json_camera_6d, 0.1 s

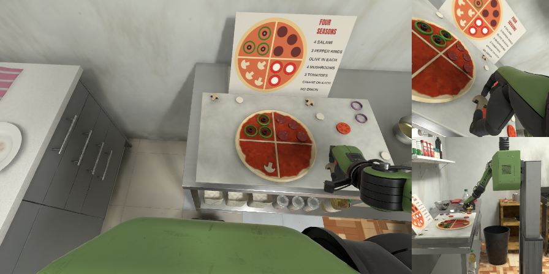R 376 95 599, 20 47 86, 16 -88 44, 18, tips 17 23 107, 17 68 108, 7 45 64, -10 42 58. Camera 1613, 0 -47 -88
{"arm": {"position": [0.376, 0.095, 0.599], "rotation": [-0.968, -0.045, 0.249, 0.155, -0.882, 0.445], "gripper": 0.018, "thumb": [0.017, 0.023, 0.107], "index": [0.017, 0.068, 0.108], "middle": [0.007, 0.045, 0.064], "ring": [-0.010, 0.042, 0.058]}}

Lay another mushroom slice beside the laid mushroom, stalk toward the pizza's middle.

{"arm": {"position": [0.355, 0.094, 0.601], "rotation": [-0.984, 0.069, 0.162, 0.016, -0.879, 0.476], "gripper": 0.003, "thumb": [0.017, 0.025, 0.106], "index": [0.018, 0.064, 0.107], "middle": [0.007, 0.045, 0.064], "ring": [-0.010, 0.041, 0.058]}}
